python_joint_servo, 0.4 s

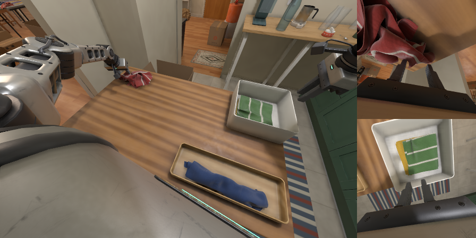R joints 88 32 -80 66 86 -88 -63, 586 -198 1051, 12 11 -99, 99 11 13, 25. L joints 75 59 -108 34 108 -34 -174, 537 669 898, 46 29 -84, -53 85 0, 50. Torso joints 477. Base. Head 29 54. Camera 104 35 1340, 51 28 -81, 48 -88 0
right.servo_j([1.531, 0.560, -1.400, 1.155, 1.508, -1.532, -1.101])
right.gripper.move(0.025)
left.servo_j([1.309, 1.022, -1.885, 0.590, 1.892, -0.592, -3.028])
left.gripper.move(0.050)
torso.move(0.477)
base.move(0.000, 0.000, 0.000)
head.move(0.500, 0.948)

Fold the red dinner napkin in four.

right.servo_j([1.532, 0.561, -1.400, 1.157, 1.508, -1.532, -1.100])
left.servo_j([1.318, 1.015, -1.920, 0.609, 1.844, -0.570, -2.918])
left.gripper.move(0.030)
